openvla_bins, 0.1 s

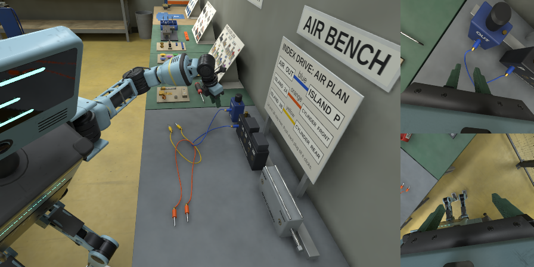R -269 232 165, -4 77 64, -39 57 -72, 110. L 74 -144 1066, 24 61 75, 52 57 -63, 31. Base. Camera 672, 4 -77 -64

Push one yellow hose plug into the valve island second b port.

128 128 128 128 128 128 255 121 131 125 129 116 118 71 128 128 128
